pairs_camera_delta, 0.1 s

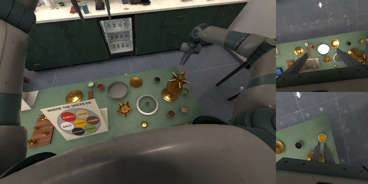R 382 -247 793, 0 50 87, 98 19 -10, 16. L -219 -389 483, 0 50 87, 98 -18 11, 128. Base. Head -12 60. Camera 764, 0 -50 -87

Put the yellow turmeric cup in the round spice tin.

R: position x=+0 y=+2 z=+5 | L: position x=+0 y=+0 z=+0 rotation rx=+0.1 ry=+0.0 rz=+0.0 | base forward=+0 left=+0 turn_left=+0.0
